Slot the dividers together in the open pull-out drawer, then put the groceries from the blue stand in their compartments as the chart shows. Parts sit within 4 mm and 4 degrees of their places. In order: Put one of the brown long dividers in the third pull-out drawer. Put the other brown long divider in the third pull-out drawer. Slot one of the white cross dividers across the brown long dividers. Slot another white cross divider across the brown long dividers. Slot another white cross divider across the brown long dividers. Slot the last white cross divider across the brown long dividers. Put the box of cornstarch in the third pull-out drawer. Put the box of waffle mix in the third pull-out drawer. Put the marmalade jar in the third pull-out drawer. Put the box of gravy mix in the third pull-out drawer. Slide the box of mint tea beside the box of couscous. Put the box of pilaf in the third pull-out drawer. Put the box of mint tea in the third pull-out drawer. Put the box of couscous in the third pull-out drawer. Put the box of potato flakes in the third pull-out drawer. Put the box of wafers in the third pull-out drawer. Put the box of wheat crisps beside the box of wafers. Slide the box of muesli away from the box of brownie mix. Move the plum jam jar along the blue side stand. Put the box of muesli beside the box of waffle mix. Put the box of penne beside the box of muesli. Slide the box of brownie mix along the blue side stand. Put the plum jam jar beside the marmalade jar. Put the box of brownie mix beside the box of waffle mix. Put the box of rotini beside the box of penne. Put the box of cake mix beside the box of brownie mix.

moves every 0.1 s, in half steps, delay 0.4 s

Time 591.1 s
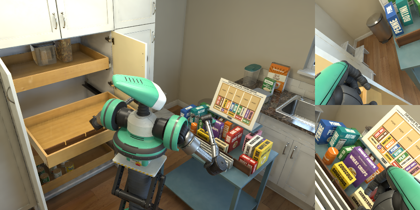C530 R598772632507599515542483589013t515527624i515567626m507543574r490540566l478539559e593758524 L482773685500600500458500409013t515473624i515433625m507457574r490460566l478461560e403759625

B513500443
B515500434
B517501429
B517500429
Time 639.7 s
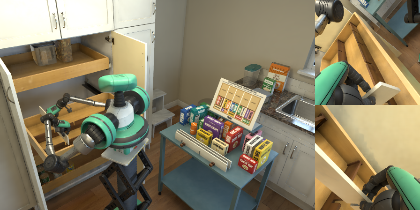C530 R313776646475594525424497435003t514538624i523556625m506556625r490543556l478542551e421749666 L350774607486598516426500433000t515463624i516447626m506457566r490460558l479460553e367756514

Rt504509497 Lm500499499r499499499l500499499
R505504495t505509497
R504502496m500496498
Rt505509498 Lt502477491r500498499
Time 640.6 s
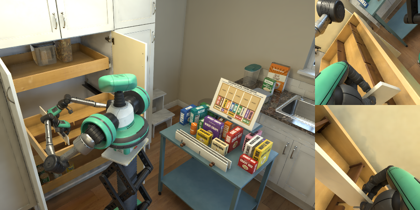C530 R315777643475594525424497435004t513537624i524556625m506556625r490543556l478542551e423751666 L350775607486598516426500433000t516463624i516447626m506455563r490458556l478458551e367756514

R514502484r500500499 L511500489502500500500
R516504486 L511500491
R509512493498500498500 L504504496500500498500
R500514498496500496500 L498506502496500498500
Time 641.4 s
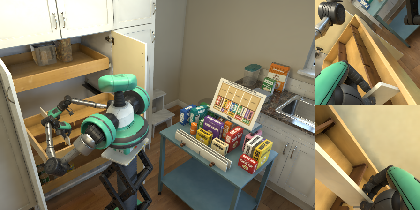C530 R317779642477593527424500435003t513538624i524555625m506556625r490543556l478542551e424752666 L352776605487597519426504433000t515464624i516447626m506455563r490457556l478458551e370757510

R504500496
R505510495500500502500 L500512500502500502500
R505522495 L502528500
R503532494502500502500 L502538500502500502500
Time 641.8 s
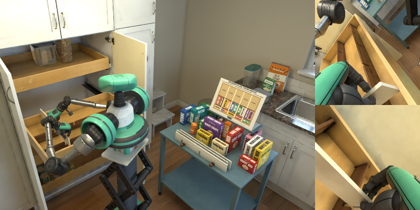C530 R317780642478594526424500435003t514538624i524555625m506556625r490543556l478542551e423752665 L352777605488598517426503433000t515464624i516447626m506455563r490457556l478458551e369757511

R502536496 L500540500
R502534496 L500534500
R502530496 L500530500500500502500
R502530496 L500532500
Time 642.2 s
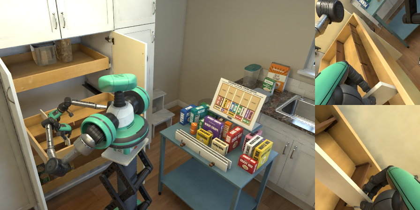C530 R317783642477594526424500435003t514538624i524555625m506556625r490543556l478542551e424753665 L352781605488598518426503433000t515464624i516447626m506455563r490457556l478458551e370758511

R502534496 L500536500
R500536496 L500536500
R500534498 L500534500
R502520498 L500522500
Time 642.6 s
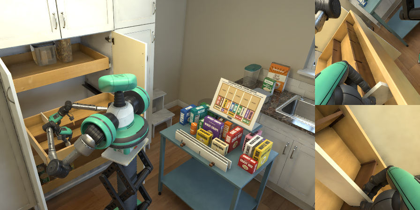C530 R317790642477593527424500435003t514538624i524555625m506556625r490543556l478542551e425755664 L352788605487597518426503433000t515464624i516447626m506455563r490457556l478458551e372760510

hold
R502502498
hold
Rt505518493i498492497m499491496 Lt501482493i503518492
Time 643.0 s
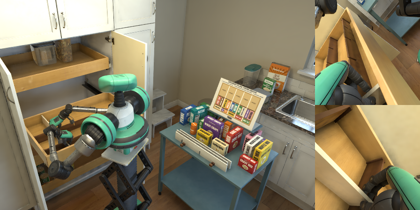C530 R317797642477593527424500435003t514538624i524555625m506556625r490543556l478542551e426757663 L352795605487597518426503433000t515464624i516447626m506455563r490457556l478458551e374762509

Rt502506498i499497499m500497499 Lt500494498i501506498
Rt500499500i500501500m500501500 Lt500501500i499500500
R500502498t500499500 Lt499501500i497499500
Rt500499500i500502500m500502500 Lt500502500i499498500
Rt501498500i500503500m500502500 Lt500502500i499498500
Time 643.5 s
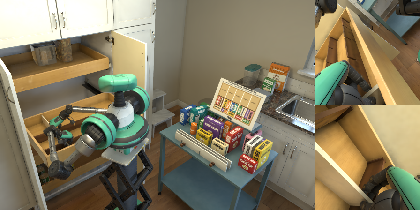C530 R317797642476593527424500435003t514538624i523556625m506556625r490543556l478542551e426758663 L352795606486597518426503433000t516464624i519447626m506455563r490457556l478458551e374762509

Rt501494500i500506500m500506500r500499501l500499501 Lt500505500i499493499m500500502r500501501l500501501
Rt501492500i500508500m500508500r500497503l500500503 Lt500508500i499489499m500499504r500501502
Rr500498506l500499504 Lt500505500m500501505r500502506l501502505
Rr500499504l501497504 Li499495500m500502507r500501504l501501504
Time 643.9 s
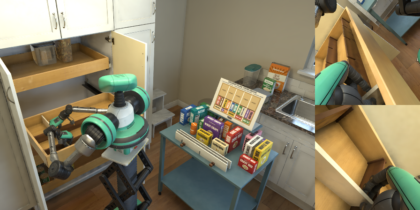C530 R317798641477593527424500435008t513535624i523557625m506558625r490543556l478542551e426758663 L352795605487597518426502433002t515467624i516444626m506455563r490457556l478458551e374762509

Rr500500503l501498505 Lr500501506l501502504
Rr500500502 Lm500501505r500501505l501502503
Rr500500502l500500502 Lm500500502r500502503l501501503
Rr500500502l500500502 Lm500500502r500500502
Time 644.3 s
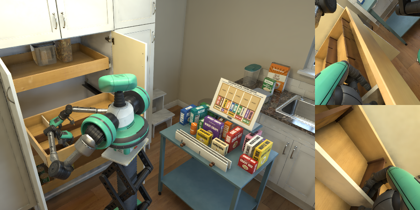C530 R317798641477593527424500435023t514528624i523565625m506566625r490540560l478541554e426758663 L352795605487597518426503433013t515473624i515434625m507455568r490459560l478460554e374762509

Rr500500502 Ll500499501
Rr500500502
Ll500499501
hold
R500496500 L500496500
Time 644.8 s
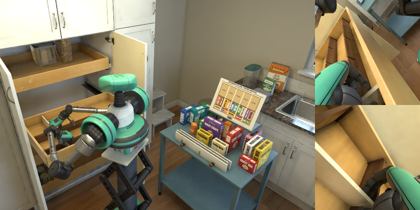C530 R317798641477593527424500435024t515527624i523566625m506566625r490540564l479539559e426758663 L352795605487597518426503433013t515473624i515434625m507457573r490460565l479462559e374762509

R502478500 L500480500
R504456500 L500460500
R511436507500504500500 L498438498500498500500
R522430517498510500500 L497426492500494500500
R544444533498522500500 L495424475498484500500
R563468546500532500500 L491428461498474500500
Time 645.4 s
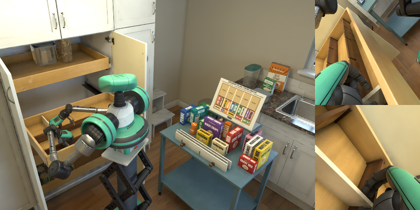C530 R317795641477593527424500435024t515527624i523566625m506566625r490540565l479539560e426757663 L352793606487597518426503433013t515473624i515434625m507457574r490459566l479461559e374762509

R576482555500536498500 L490434450498468500500
R578484555500538498500 L490436448498466498500
R576484555500538498500 L488438448498464498500
R576486557500538498500 L486438450498466500500
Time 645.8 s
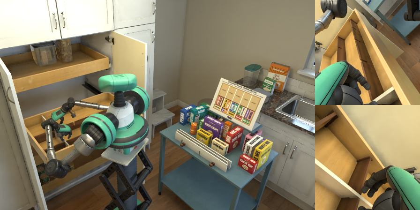C530 R324783646479594528417499444024t515527624i523566625m506566625r490540565l479539560e429756668 L351778602485597517432502427013t515473624i515434625m507457574r490459566l479461559e371758508

R576486557500538498500 L485440452498468500500
R576486557498538498500 L487444454498470500500
R576484557498538498500 L490454463498474500500
R576484557500538498500 L493466473498480500500
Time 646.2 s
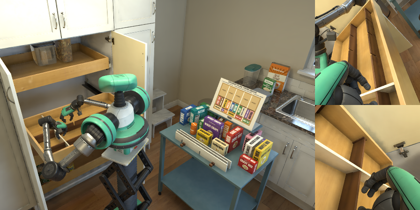C530 R339779657487594533406499467024t515527624i523566625m506566625r490540565l479539560e442760675 L348765591482598512452502412013t515473624i515434625m507457574r490459566l479461559e372753498

R576484555500538498500 L497482488
R570486553500536498500 L498494496
R557488545500530498500
R542492533500522498500
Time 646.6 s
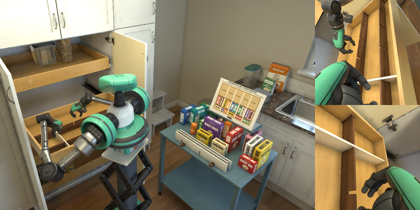C530 R355776668496594534400499492024t515527624i523566625m506566625r490540565l479539560e454760680 L346755583480598507470501405013t515473624i515434625m507457574r490459566l479461559e373747490

R524496517500512498500
hold
hold
hold
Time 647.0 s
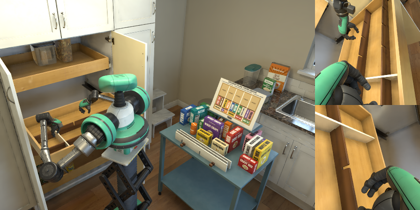C530 R369773678504594533401499515024t515527624i523566625m506566625r490540565l479539560e464759684 L345753582480598506473500404013t515473624i515434625m507457574r490459566l479461560e373745488

hold
B500500499
B497501491
B492503477
